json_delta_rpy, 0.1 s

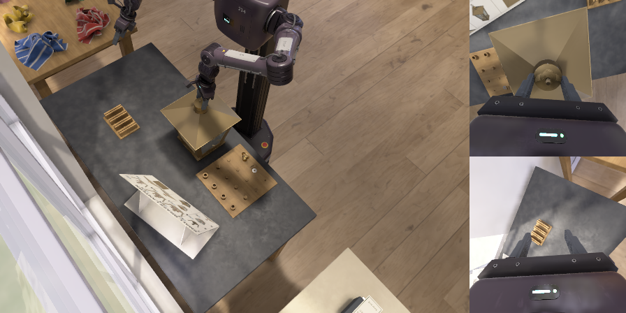R 452 -422 394, 42 -22 -88, -86 -41 -31, 69. L 427 63 328, 15 -8 -99, -47 -88 0, 54. Base. Camera 1183 762 1725, -40 -26 -88, -64 77 7

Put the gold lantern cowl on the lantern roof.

{"left": {"grip": 0.62}}
